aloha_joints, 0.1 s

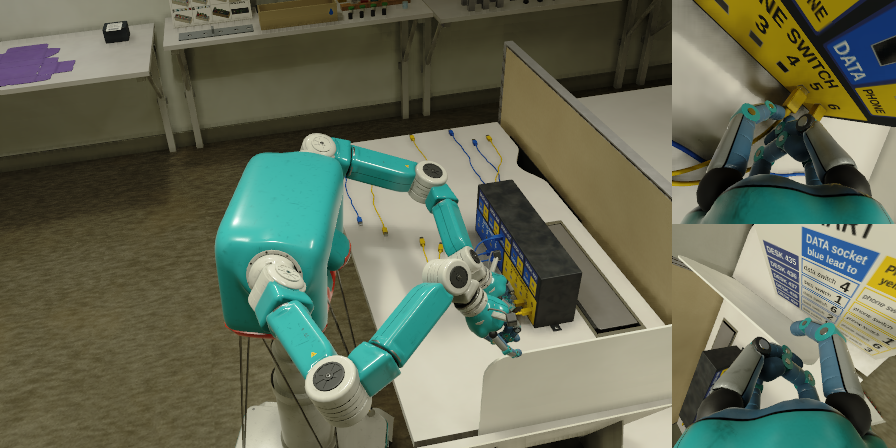R joints 65 78 -38 117 -112 82 53, 532 -336 1025, 64 0 -77, -77 0 -64, 0, tips 0 16 97, 19 0 123, 0 -16 73, -18 0 123. L joints 73 23 -81 83 -147 82 101, 576 85 753, 61 19 -77, 73 23 64, 0, tips 0 -17 96, 8 0 120, 0 16 70, -7 0 119. Torso joints 358. Base. Camera 368 -1323 2014, -14 80 -58, 99 13 -7
[1.281, 0.403, -1.419, 1.453, -2.559, 1.437, 1.762, 0.00, 0.000, -0.017, 0.096, 0.008, 0.000, 0.120, 0.000, 0.016, 0.070, -0.007, 0.000, 0.119, 1.128, 1.363, -0.658, 2.050, -1.951, 1.434, 0.927, 0.00, 0.000, 0.016, 0.097, 0.019, 0.000, 0.123, 0.000, -0.016, 0.073, -0.018, 0.000, 0.123, 0.358, 0.000, 0.000, 0.000]

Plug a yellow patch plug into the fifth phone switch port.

[1.282, 0.403, -1.419, 1.452, -2.559, 1.437, 1.762, 0.00, 0.000, -0.024, 0.084, -0.006, 0.000, 0.111, 0.000, 0.016, 0.076, 0.006, 0.000, 0.110, 1.128, 1.362, -0.658, 2.049, -1.951, 1.434, 0.927, 0.00, 0.000, 0.024, 0.085, 0.018, 0.000, 0.123, 0.000, -0.017, 0.078, -0.018, 0.000, 0.123, 0.358, 0.000, 0.000, 0.000]
